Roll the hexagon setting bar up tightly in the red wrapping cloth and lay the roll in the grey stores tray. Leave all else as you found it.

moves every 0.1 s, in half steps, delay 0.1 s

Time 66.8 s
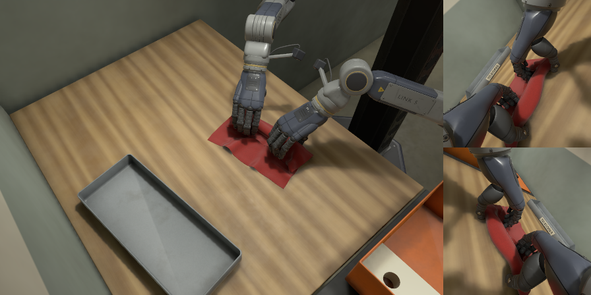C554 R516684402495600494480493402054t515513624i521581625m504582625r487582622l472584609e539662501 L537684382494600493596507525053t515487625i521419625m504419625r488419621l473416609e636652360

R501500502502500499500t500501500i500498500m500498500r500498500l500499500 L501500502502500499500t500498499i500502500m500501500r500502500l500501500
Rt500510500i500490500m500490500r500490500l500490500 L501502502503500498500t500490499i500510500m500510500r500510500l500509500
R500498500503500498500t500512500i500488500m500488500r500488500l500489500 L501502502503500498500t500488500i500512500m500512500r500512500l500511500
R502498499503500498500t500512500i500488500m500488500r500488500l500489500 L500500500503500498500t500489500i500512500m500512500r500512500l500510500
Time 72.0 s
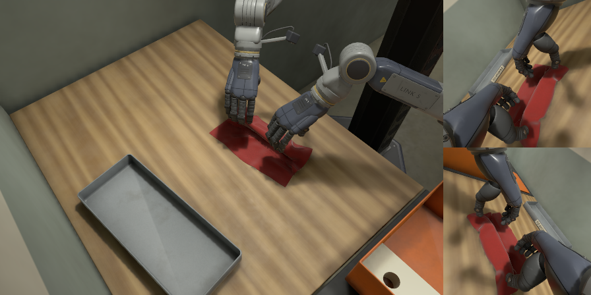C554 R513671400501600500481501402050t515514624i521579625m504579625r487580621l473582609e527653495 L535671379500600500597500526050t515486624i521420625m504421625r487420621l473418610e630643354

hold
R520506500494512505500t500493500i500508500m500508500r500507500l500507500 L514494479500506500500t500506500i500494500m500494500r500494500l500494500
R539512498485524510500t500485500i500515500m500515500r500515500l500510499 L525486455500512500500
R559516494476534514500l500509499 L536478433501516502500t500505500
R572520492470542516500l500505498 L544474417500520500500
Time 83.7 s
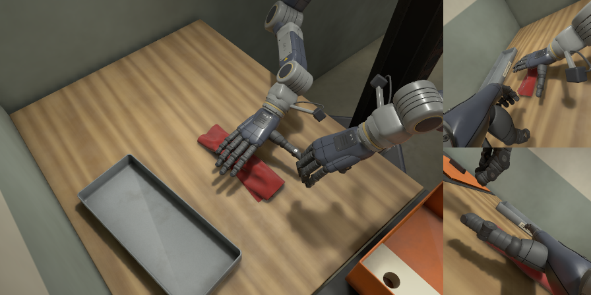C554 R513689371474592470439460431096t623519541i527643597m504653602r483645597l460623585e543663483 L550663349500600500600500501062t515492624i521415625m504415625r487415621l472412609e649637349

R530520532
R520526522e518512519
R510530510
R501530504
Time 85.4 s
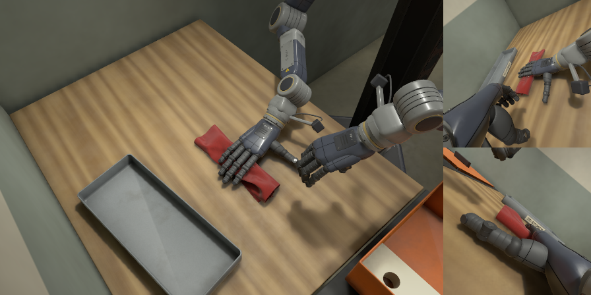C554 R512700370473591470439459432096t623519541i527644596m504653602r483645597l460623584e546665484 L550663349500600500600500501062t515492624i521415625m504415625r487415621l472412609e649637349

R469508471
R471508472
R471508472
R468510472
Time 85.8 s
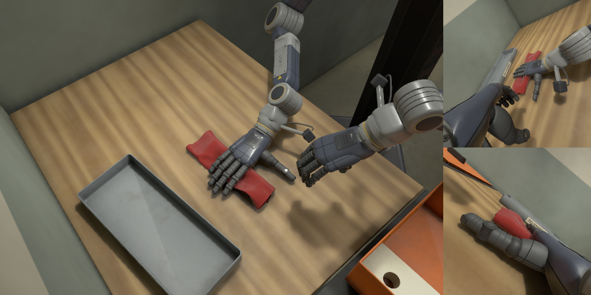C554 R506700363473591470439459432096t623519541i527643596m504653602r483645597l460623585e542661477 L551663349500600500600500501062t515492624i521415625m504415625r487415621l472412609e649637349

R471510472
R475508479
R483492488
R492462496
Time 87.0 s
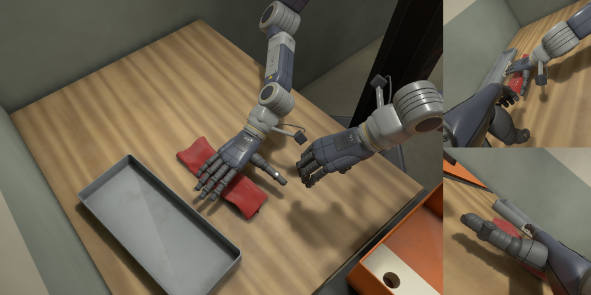C554 R500693357474592470439460432096t623519541i527643597m504653602r483645597l460623585e538655470 L550663349500600500600500501062t515492624i521415625m504415625r487415621l472412609e649637349

R501508504
R499518506500502500500
R499522506
R501522504
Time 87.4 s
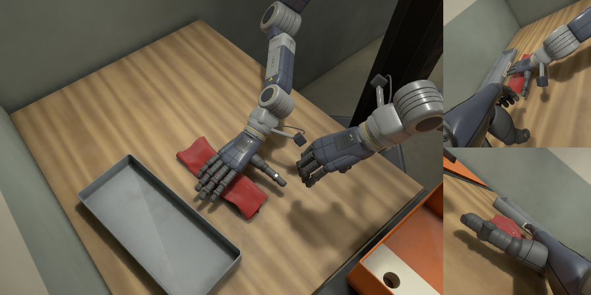C554 R500696358473592471438460432096t623519541i527643597m504653602r483645597l460623585e539656470 L550663349500600500600500501062t515492624i521415625m504415625r487415621l472412609e649637349

R501520504500502500500
R499518506
R500510503
hold
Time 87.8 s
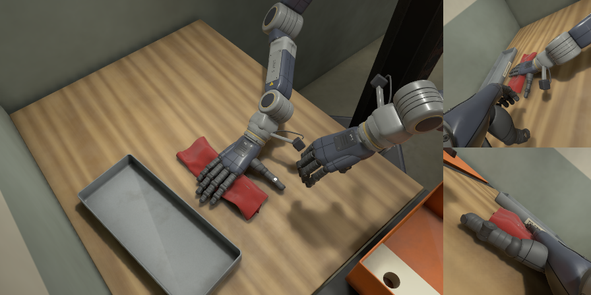C554 R500700358473592471438460433096t623519541i527643597m504653602r483645597l460623585e540657470 L550663349500600500600500501062t515492624i521415625m504415625r487415621l472412609e649637349

hold
hold
R502504506
R506502508
R510502513
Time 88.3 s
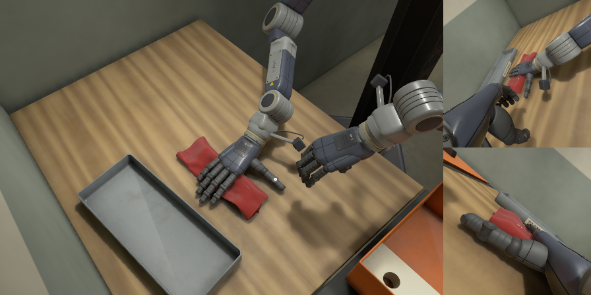C554 R500700358473592471438460433096t623519541i527643597m504653602r483645597l460623585e540657470 L550663349500600500600500501062t515492624i521415625m504415625r487415621l472412609e649637349

R512502516
R516500520
R523500525
R525502529
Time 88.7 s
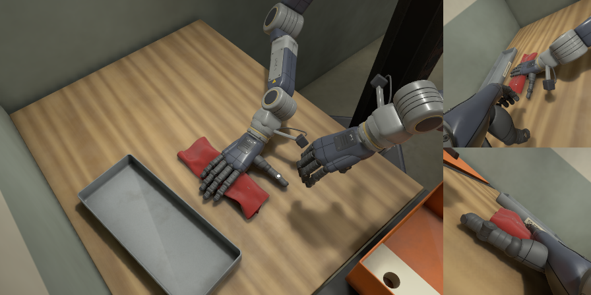C554 R503699361473592471438460432096t623519541i527644596m504653602r483645597l460623585e541659473 L550663349500600500600500501062t515492624i521415625m504415625r487415621l472412609e649637349

R525502529
R525502529
R525502529
R528504529
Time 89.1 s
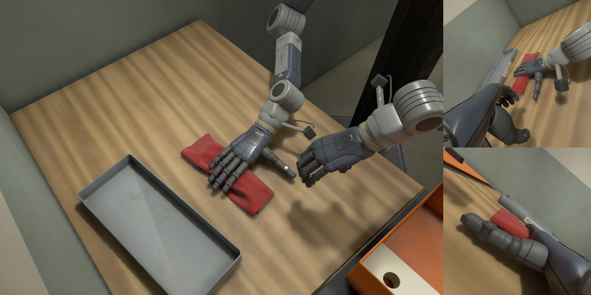C554 R508698366472591470438460432096t623519541i527644596m504653602r483645597l460624583e544663478 L550663349500600500600500501062t515492624i521415625m504415625r487415621l472412609e649637349

R528504529
R527506527l500497504
R521506524l500496505
R515506516
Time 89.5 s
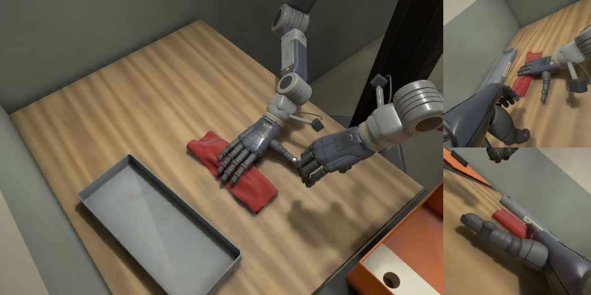C554 R513698371472591470438459433096t623519541i527645594m504653602r483645597l460625583e548667484 L550663349500600500600500501062t515492624i521415625m504415625r487415621l472412609e649638349

R507506509l500495506
hold
Rl501495506
Rl501494507
Rl502493508
Rl502494507
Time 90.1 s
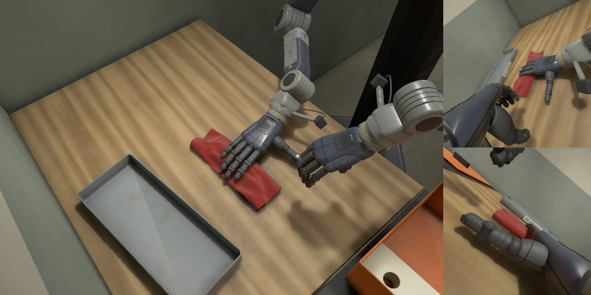C554 R514697373472591470439459432096t623519541i527645595m504653602r483645597l460623585e550667485 L550663349500600500600500501062t515492624i521415625m504415625r487415621l472412609e649637349

Rl501496504
R505508506l501499501
R509506508l500500499
R511502511l500499500
R515502516l500498502
R518502519
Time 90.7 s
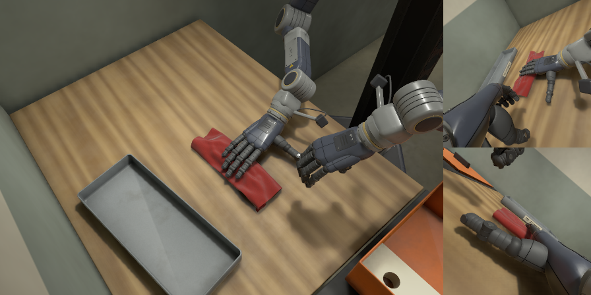C554 R516697374472592471438460432096t623519541i527645594m504653602r483645597l460624584e551668486 L550663349500600500600500501062t515492624i521415625m504415625r487415621l472412609e649638349

R519502521l500499502
R518502519
R512502516
R509494511
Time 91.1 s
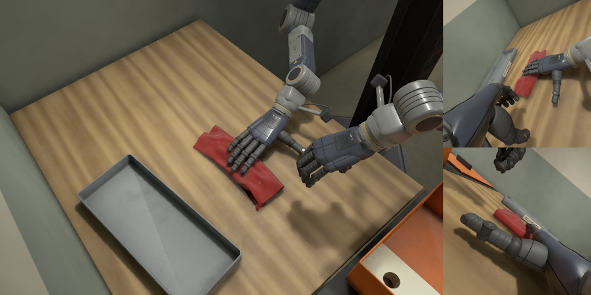C554 R519697377473591470438460433096t623519541i527645594m504653602r483645597l460624584e554670489 L550663349500600500600500501062t515492624i521415625m504415625r487415621l472412609e649637349

R506476508
R504460505
R501452502
R501460502
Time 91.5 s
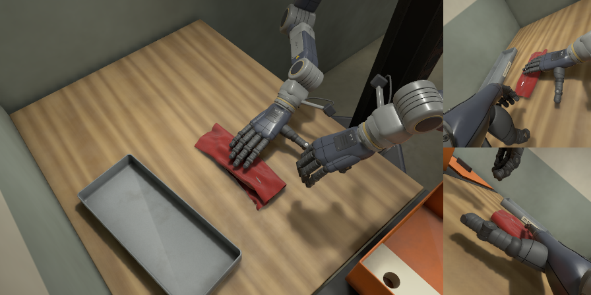C554 R520692379473592471438460433096t623519541i527644596m504653602r483645597l460623585e555670490 L550663349500600500600500501062t515492624i521415625m504415625r487415621l472412609e649637349

R500504503
hold
hold
hold
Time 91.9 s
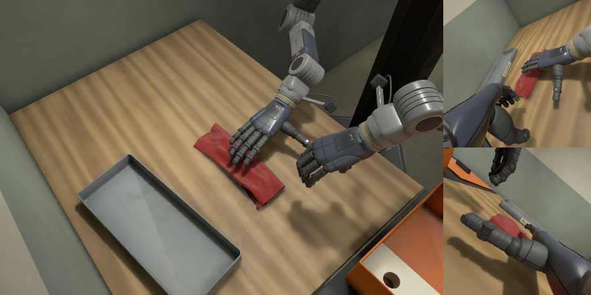C554 R520690379473592471438461432096t623519541i527643597m504653602r483645597l460623585e554670489 L550663349500600500600500501062t515492624i521415625m504415625r487415621l472412609e649637349

hold
R488504491
R475510479
R472514474
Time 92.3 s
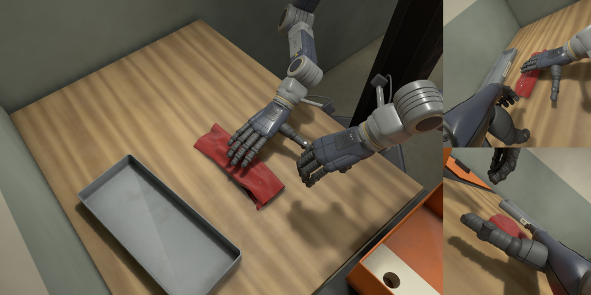C554 R518691377473592471438460432096t623519541i527643597m504653602r483645597l460623585e553669489 L551663349500600500600500501062t515492624i521415625m504415625r487415621l472412609e649637349

R471516477
R480518485
R491520495
R500520500
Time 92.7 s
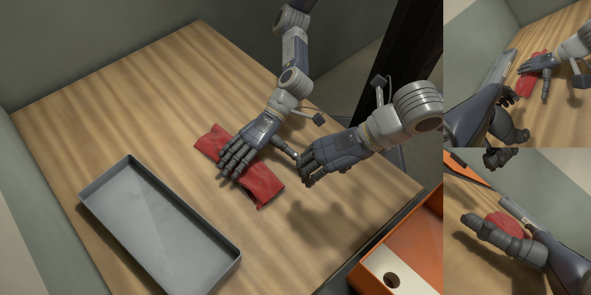C554 R513695372473592471438461432096t623519541i527643597m504653602r483645597l460623585e549667484 L550663349500600500600500501062t515492624i521415625m504415625r487415621l472412609e649637349

R501520502
hold
hold
R501500504
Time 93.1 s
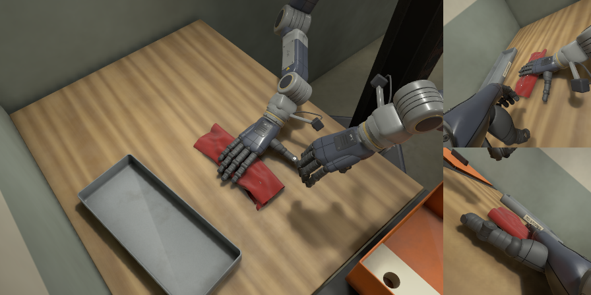C554 R513699372473592471438460432096t623519541i527643596m504653602r483645597l460623585e550667484 L550663349500600500600500501062t515492624i521415625m504415625r487415621l472412609e649637349

R501500504500502500500
hold
hold
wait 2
R504500505
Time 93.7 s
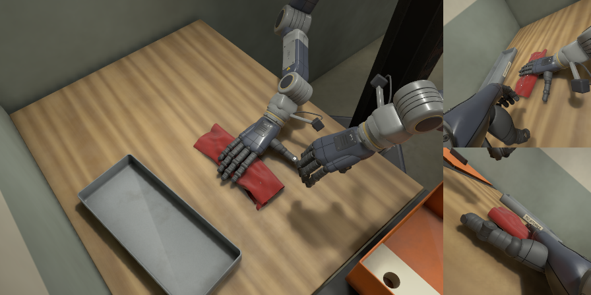C554 R513699372473592471437460433096t623519541i527644596m504653602r483645597l460623585e550667484 L550663349500600500600500501062t515492624i521415625m504415625r487415621l472412609e649637349

R507500509
R514498514
R516500518
R519502521
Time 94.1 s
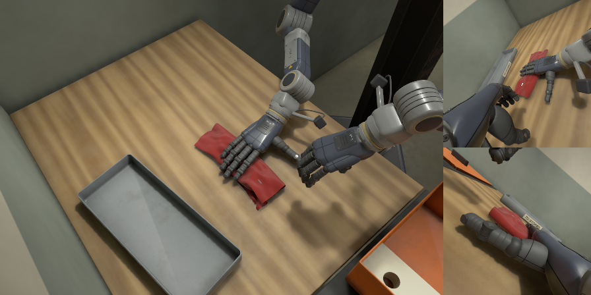C554 R515698374473592471437460433096t623519541i527644596m504653602r483645597l460623585e551668485 L550663349500600500600500501062t515492624i521415625m504415625r487415621l472412609e649637349

R520502522
R519504521
R515498516
R510476510
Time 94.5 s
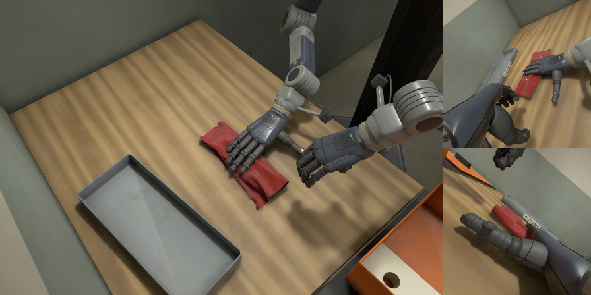C554 R519698378473592471437460433096t623519541i527645594m504653602r483645597l460624584e555670489 L550663349500600500600500501062t515492624i521415625m504415625r487415621l472412609e649637349

R504454505
R498442501
R500446500
R501468502
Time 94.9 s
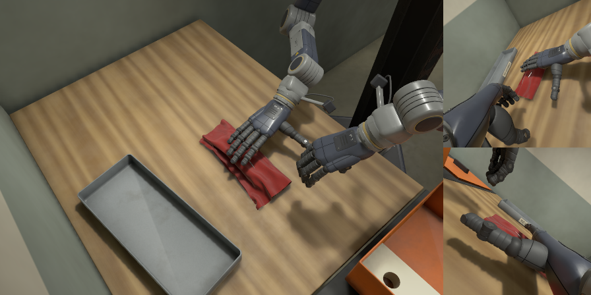C554 R519688378473592471437460433096t623519541i527643596m504653602r483645597l460623585e555670489 L550663349500600500600500501062t515492624i521415625m504415625r487415621l472412609e649637349

R500512503
hold
hold
hold
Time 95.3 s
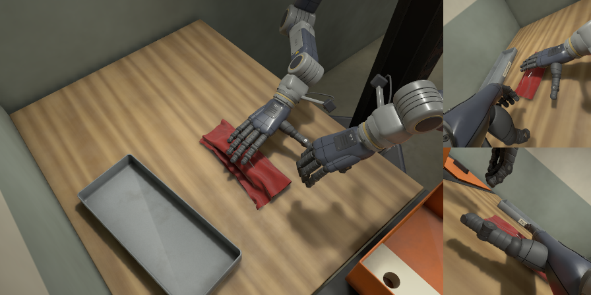C554 R519689379473592471437461433096t623519541i527643597m504653602r483645597l460623585e554670488 L550663349500600500600500501062t515492624i521415625m504415625r487415621l472412609e649637349

hold
R488484504 L487502503502498499500
R475468507503496498500 L472506504502494496500
R456460509516482488500 L458510505503490495500
R443460509527468479500 L448514505505488493500
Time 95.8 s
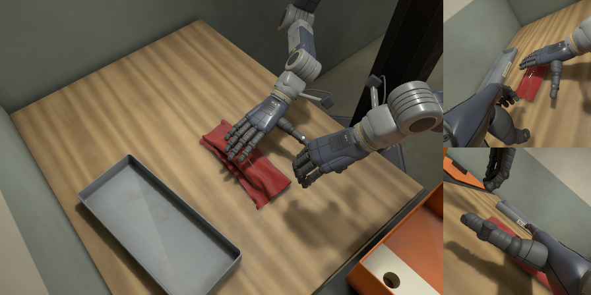C554 R517685379474592472438462432096t623519541i527643597m504653602r483645597l460623585e552669488 L548663349501600501600499503062t515492624i521415625m504415625r487415621l472412609e646637349

R438458508531462475500 L440516504505486493500
R438456508533460474500 L435516505505486493500
R441456509531462475500 L442514505505488493500
R448460508528466478500 L454512503503488495500
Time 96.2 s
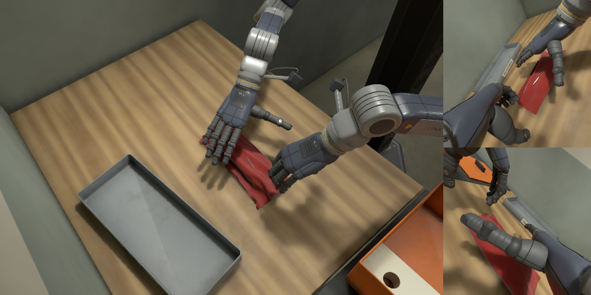C554 R504677381496600491455490411096t623519541i527643597m504653602r483645597l460623585e532655482 L534667350507600506599492513062t515492624i521415625m504415625r487415621l472412609e632634348

R464468506520474484500 L467508503502492496500
R478478502513482487500 L480504503503494498500
R490490503 L490500503
R498496501502498499500
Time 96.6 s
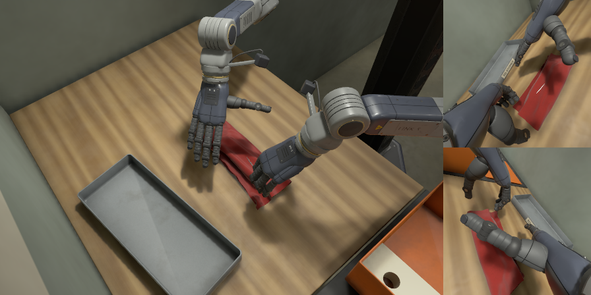C554 R495671383510599509475511404096t623519541i527643597m504653602r483645597l460623585e522640473 L526670350510599510597488519062t515492624i521415625m504415625r487415621l472412609e623632349

hold
hold
hold
hold
L503500500
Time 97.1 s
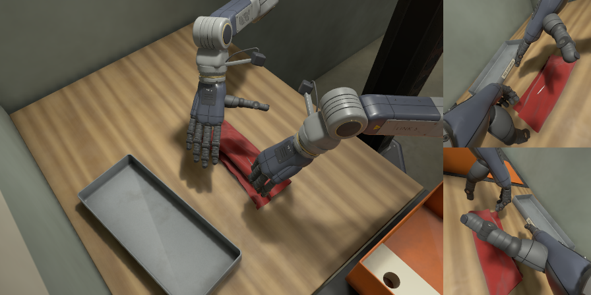C554 R495670383510599509476512404096t623519541i527643597m504653602r483645597l460623585e521639473 L526670350510599510597488520062t515492624i521415625m504415625r487415621l472412609e623632349

Le499492496
hold
hold
hold
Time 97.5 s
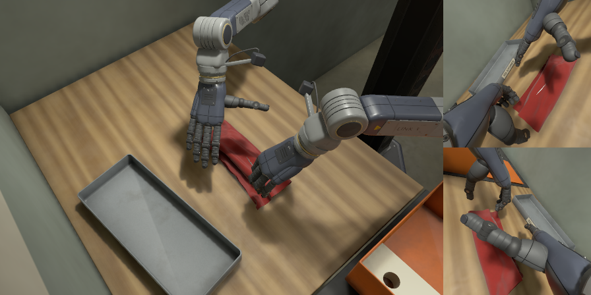C554 R495670383510599509475512404096t623519541i527643597m504653602r483645597l460623585e521639473 L526670350510599510597488520062t515492624i521415625m504415625r487415621l472412609e623631349

Rt499498504i500499502
Rt490485529i498491510m500494506r500498503
Rt469474554i496479519m500483514r502490510l502497504
Rt441472565i495470522m499467520r503478518l505493508
Rt414482553i496472517m499466515r504474518l509487513
Rt426493530i498482510m500471510r503479512l509486512
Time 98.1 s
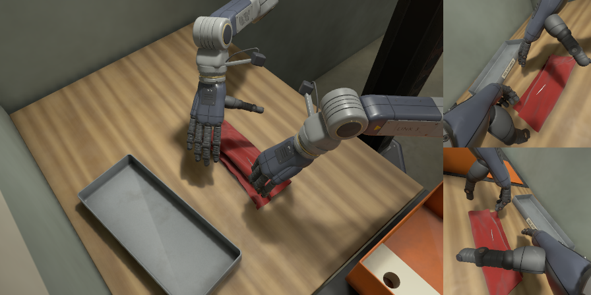C554 R495670383510599509475512404096t595494593i523624614m504636616r484635607l462620589e521639473 L526670350510599510597488520062t515492624i521415625m504415625r487415621l472412609e623631349

Rm500484504r502483507
Rr501489504l503494504
Rt492501500
R501500507t493509502i500487502m500491500r500489501l501495503 L504500502
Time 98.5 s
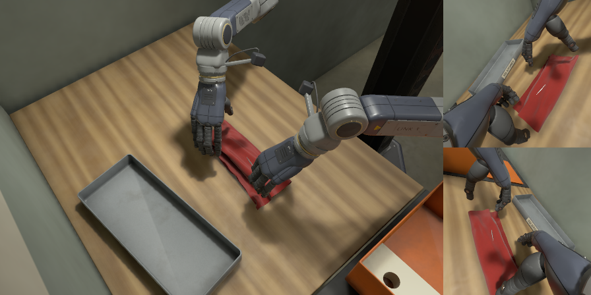C554 R495670383510599509475512404096t522487623i521607624m504607626r487610621l471604603e521639473 L526670350510599510597488520062t515492624i521415625m504415625r487415621l472412609e623631349

R500502516t495516502i500483502m500488500r500487500l501489505 L509504505500500497500
R498506527502500499500t497516501m500489500r500488500l500489505 L516508510502502496500
R498508532503500498500t499512500i500490500m500489500r500488500l500490504 L518510514503502498500
R496508534503502498500t500507500i500497500m500489500r500495500l500497501 L520512515503502498500
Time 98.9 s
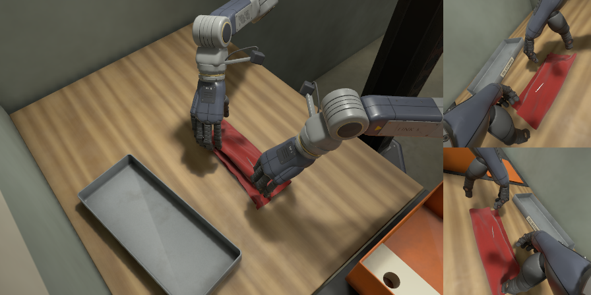C554 R494671386511599510475512404077t515501625i521591626m504596626r487596621l473593608e521641475 L528671351512599511597486519062t515492624i521415625m504415625r487415621l472412609e624632349

R496508534502502496500t500504500i500497500m500495500r500495500l500497501 L520514512503502495500
R494508535503500495500t500499500i500502500m500500499r500496500e496504521 L519514511
R496508534503500498500t500507500i500497500m500500499e496502521 L513512510503500498500
R496510531503502498500t500501500i500499500m500498500 L509510505
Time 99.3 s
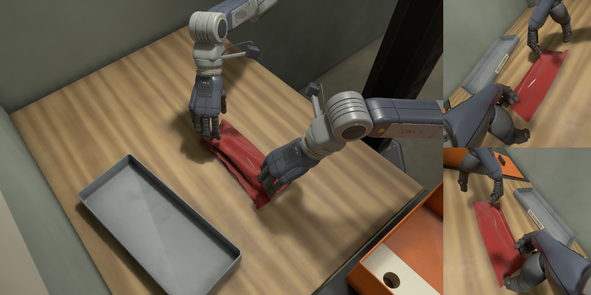C554 R493673393514598512475515404065t515508625i521587626m504588625r488588622l473587610e521643480 L532674353514598513597484517062t515492624i521415625m504415625r487415621l472412609e627634349

R499512524t500507500i500497500m500497500 L508510504
R500512516502500499500t501517498i500491499m500493500 L505510503
R499512511t500498499i500500499m500499500 L502510503
R501512507t500493500i500502500 L503510500
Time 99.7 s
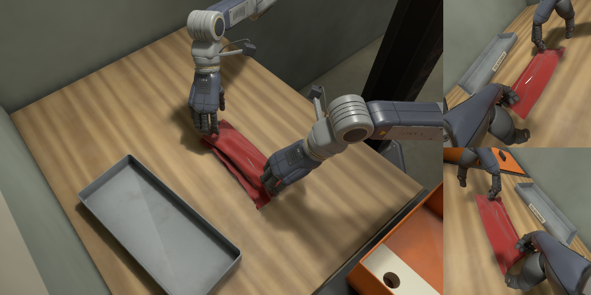C554 R493676398515598513474517405054t515515625i521583626m504585625r488586622l472587610e522645483 L533677354515598514597483517062t515492624i521415625m504415625r487415621l472412609e628636350

R502512506i500505500 L503510500
R501512504 L501510502
R501512502 L502510503
R501512502 L502510503
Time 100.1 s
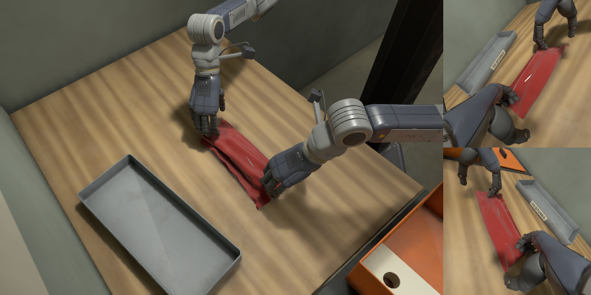C554 R492679399515598514474517405061t515509625i521585625m504585625r488586622l472587610e523646484 L533679354515598514597483518062t515492624i521415625m504415625r487415621l472412609e628637350

R503512500 L501510502
R501508502 L501506502
R501504502 L501502502
hold
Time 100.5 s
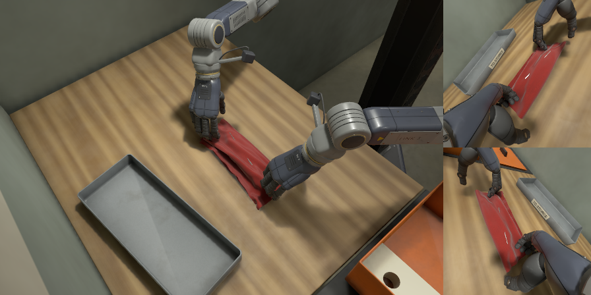C554 R492682399515598514475517405062t515509625i521585625m504585625r488586622l472587610e523647484 L533681354515598514597483518062t515492624i521415625m504415625r487415621l472412609e629638351

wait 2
R501500502 L501500502
R501502502 L501504502
R502504503 L502506503
R505502503 L505506506
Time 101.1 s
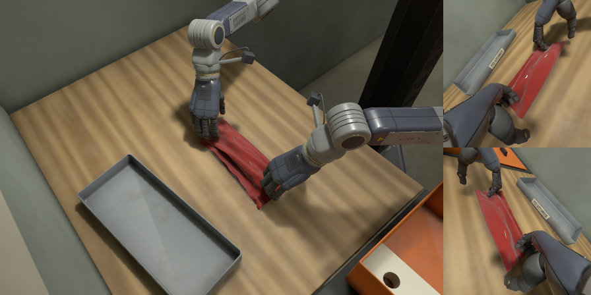C554 R492682399515598514474517405062t515509625i521585625m504585625r488586622l472587610e524647484 L533682354515598514597483518062t515492624i521415625m504415625r487415621l472412609e629638351

R508500507 L508502507
R511500511 L510500510
R514500514 L514500514
R517498515 L518502516
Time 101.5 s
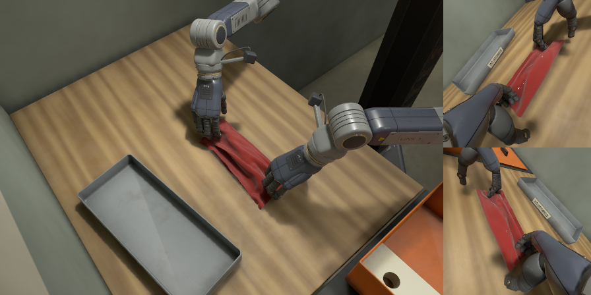C554 R494683400515598514474517405062t515509625i521585625m504585625r488586622l472587610e524649486 L535683356515598514597483517062t515492624i521415625m504414625r487415621l472412609e630640352

R518500516 L518502516
R518500516 L518502516
R518502516 L518502516
R518502516 L518502516
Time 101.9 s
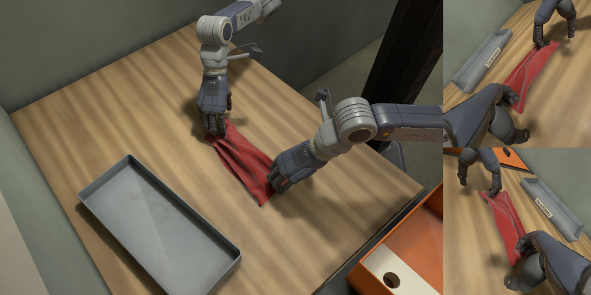C554 R497683404515598513474517405062t515508625i521585625m504585625r488586622l472587610e526651489 L538683359514598514597483518063t515492624i521415625m504414625r487415621l472412609e633642352

R517504515 L517500515m500502501
R514506514 L514500512
R510506510 L510502510
R505506506
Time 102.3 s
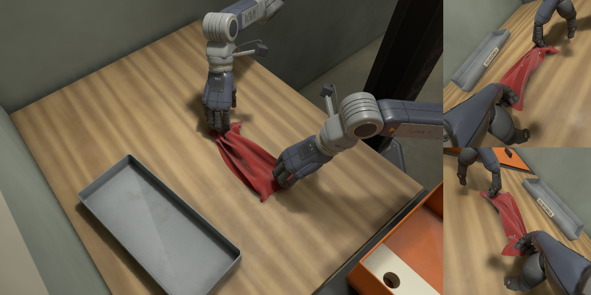C554 R500683406515598513474516405063t515508625i521585625m504587625r488586622l472587610e529654491 L541683362514598514597483518063t515492624i521415625m504414626r487415621l472412609e636643353

Rm500498501 Lm499503500
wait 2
Rm500497501
R502502503 L503498500m500502500
R502488503 L503482500
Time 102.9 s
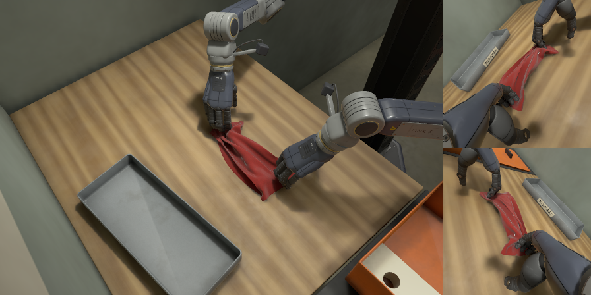C554 R501683407515598513474516405063t515508625i521585625m504586625r488586622l472587610e529654492 L542683362514598514597483517062t515492624i521415625m503415625r487415621l472412609e636644353

R501470504 L502462499
R494456502498500501500m500499500 L503452488497502502500m501500500
R484454500495502507500m500501500 L505452471493504508500m500499500
R466454499488504514500 L510456449488506514500m500498500
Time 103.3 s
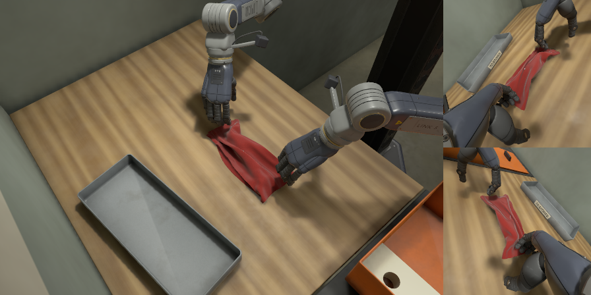C554 R499676407514598512474515405061t515508625i521585625m504584626r488586622l472587610e527652491 L542675360513598512597485517061t515492624i521415625m504416625r487415621l472412609e636641351

R452458500484506518500 L512462432484508518500e535488490
R456468502485506517500 L510472439485508517500e532490492
R467478503488504514500 L508482458490506513500
R484490502493502508500 L504490479
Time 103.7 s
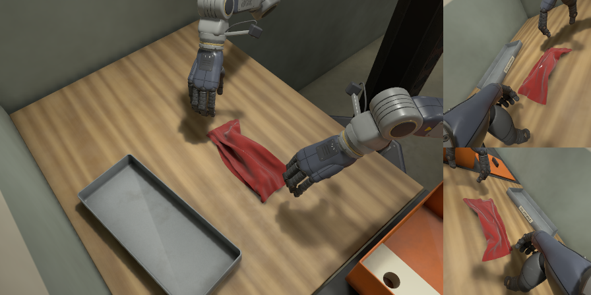C554 R490668406502600502469502405062t515508625i521585625m504585626r488586622l472587610e526651493 L544668346502600502599498512062t515492624i521415625m504415625r487415621l472412609e643639350

hold
hold
hold
R501504492500504500500t500503499i500495500m500495499r500496500l500499499 L490504503498490501500t500496500i500505500m500504500r500504500l500506500
R501510482500508500500t500504499r500495500l500492499 L478508505498478501500t500495500m500505500r500505500l500507500
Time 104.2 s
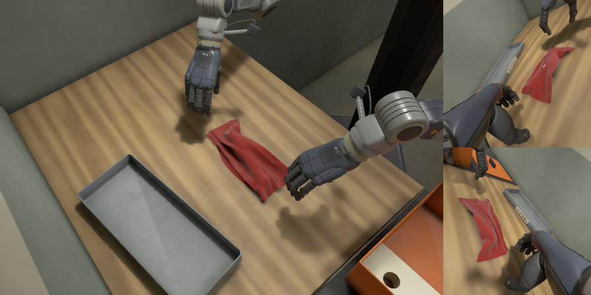C554 R488668406500600500468500405062t515508625i521585625m504585626r488586622l472587610e526651494 L544667345500600501599500512062t515492624i521415625m504414625r487415621l472412609e644639350

R502516473498510501500t500505500i500495500m500495500r500495500l500493499 L467512506500468500500i500505500m500505500r500505500l500506500
R503518465498514501500t500505500i500495500m500496500r500495500 L455514505500460500500t500496500i500505500m500505500r500505500l500503500
R503522462497516500500t500505500r500496500 L451516506499454498500t500496500m500504500
R503524462496514501500i500498500m500499500 L451518506499452498500t500501500i500500501m500501500
